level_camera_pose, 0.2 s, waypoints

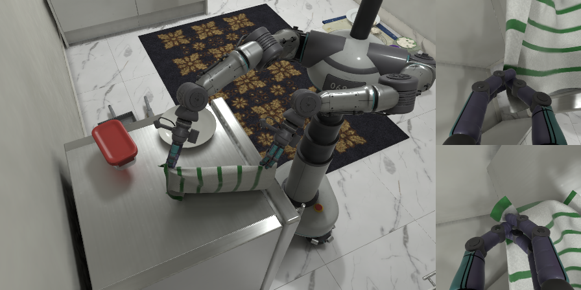R -116 663 462, -32 72 -61, 0 64 77, 0, tips 0 -1 95, 8 2 97, -8 -3 95. L 116 662 464, -51 70 -51, 0 59 81, 0, tips 0 2 96, 8 2 97, -8 -5 97. Camera 860, 0 79 62, 100 0 0
R471666366468572439500564577000t500500500i500500500m500500500 L529666366449570449500559581000t500500500i500500500m500500500

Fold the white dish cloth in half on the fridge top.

R471668364467571437499566575000t500512493i500489494m500493496 L529667364450568447500562579000t500494497i500505497m500505498
